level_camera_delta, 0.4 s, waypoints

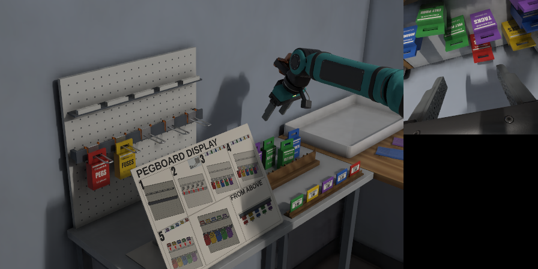R 238 636 1644, -34 86 37, -74 -1 -67, 72. Camera 1672, 0 40 92, 100 0 0

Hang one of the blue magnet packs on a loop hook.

R614569600500502500500
